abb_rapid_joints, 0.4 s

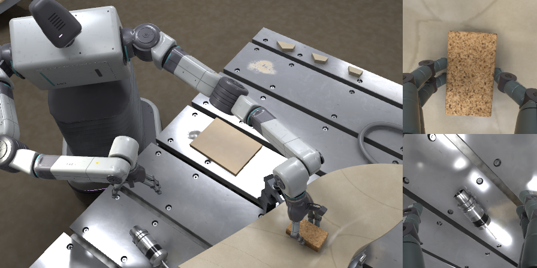R joints 102 -3 -76 72 -110 98 162, 578 153 212, 0 0 -100, 0 100 0, 126, tips 0 -75 146, 12 74 147, -12 74 147. L joints 96 47 -29 38 -141 80 -67, 833 659 262, 31 25 -92, 71 -71 5, 57, tips 0 38 145, 12 -36 147, -12 -36 147. Torso joints 31. Camera 1385 320 1540, -60 5 -80, 14 99 -5
T_ROB_R: MoveAbsJ [101.7,-2.8,-76.4,72.1,-110.1,98.1,161.5], vmax, fine, tool0;
T_ROB_R: g_MoveTo 126.1;
T_ROB_R: Set_thumb [0.0,-74.9,145.6];
T_ROB_R: Set_index [11.5,73.6,146.7];
T_ROB_R: Set_middle [-11.5,73.6,146.7];
T_ROB_L: MoveAbsJ [95.9,47.2,-29.2,38.1,-141.3,80.0,-67.0], vmax, fine, tool0;
T_ROB_L: g_MoveTo 56.6;
T_ROB_L: Set_thumb [0.0,38.0,145.4];
T_ROB_L: Set_index [11.5,-35.7,146.7];
T_ROB_L: Set_middle [-11.5,-35.8,146.6];
Set_torso [30.9];

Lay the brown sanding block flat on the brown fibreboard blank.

T_ROB_L: MoveAbsJ [96.3,47.7,-29.4,39.3,-141.1,81.3,-66.7], vmax, fine, tool0;
T_ROB_L: g_MoveTo 40.9;
T_ROB_L: Set_thumb [0.0,10.8,138.3];
T_ROB_L: Set_index [11.5,-14.5,141.6];
T_ROB_L: Set_middle [-11.5,-14.6,141.5];
